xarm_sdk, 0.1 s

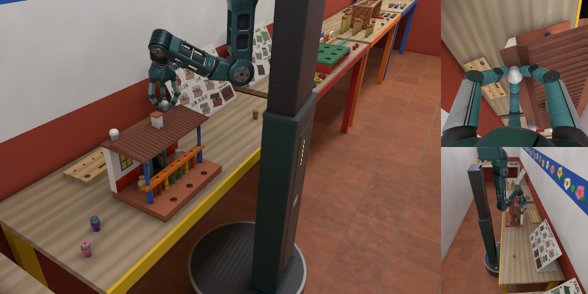R 308 93 238, 1 0 -100, -64 77 -1, 23, tips 0 -20 152, 17 10 152, -17 10 152. Base. Camera -396 1035 774, 39 -76 -53, -89 -46 0
arm.set_servo_cartesian([307.9, 92.8, 237.8, -179.7, 0.1, -140.3])
arm.set_gripper_position(133)
arm.move_thumb(0.0, -20.1, 151.8)
arm.move_index(17.2, 10.0, 152.3)
arm.move_middle(-17.0, 9.8, 152.2)
base.move(0.0, 0.0, 0.0)

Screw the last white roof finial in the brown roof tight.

arm.set_servo_cartesian([307.4, 93.6, 237.9, -179.8, 0.0, -140.1])
arm.set_gripper_position(142)
arm.move_thumb(0.0, -21.4, 152.0)
arm.move_index(18.5, 10.6, 152.4)
arm.move_middle(-18.1, 10.4, 152.3)
base.move(-0.1, 0.0, 0.0)
